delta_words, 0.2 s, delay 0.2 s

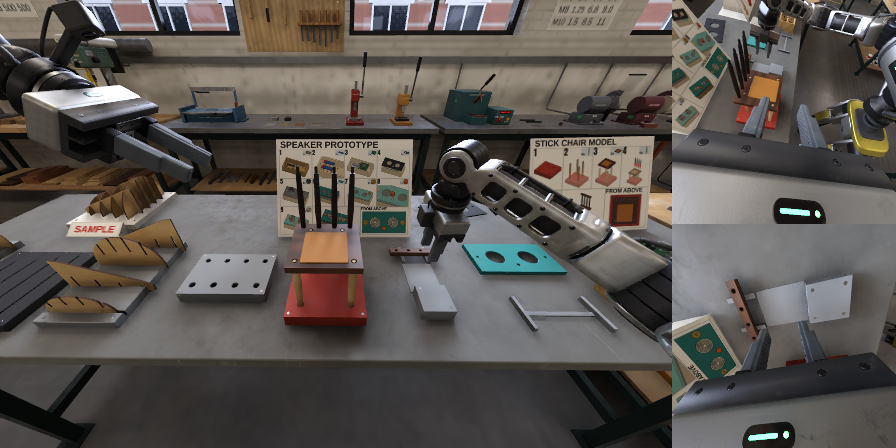R 214 338 386, 0 100 9, 0 9 -100, 40. L -187 101 281, 85 53 0, 0 0 -100, 40. Base. Head 0 35. Camera 1286, 0 57 82, 100 0 0

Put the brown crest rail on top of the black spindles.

R right 6 down 1 away 5 tipnear 5 L right 0 B500500500
